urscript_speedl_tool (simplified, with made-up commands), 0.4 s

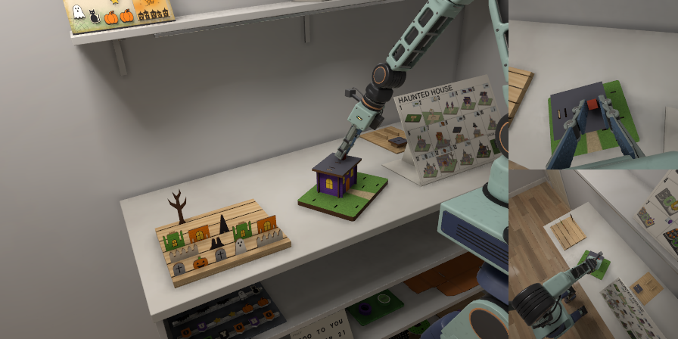R 237 514 1132, -37 88 30, 62 0 79, 26. Base. Camera 650, -4 44 90, 100 10 0

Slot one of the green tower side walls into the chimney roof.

speedl(in_tool([0.015, 0.000, -0.030, -0.01, 0.00, 0.01]), a=5)
rq_move(207)
set_base([0.000, 0.000, 0.000])
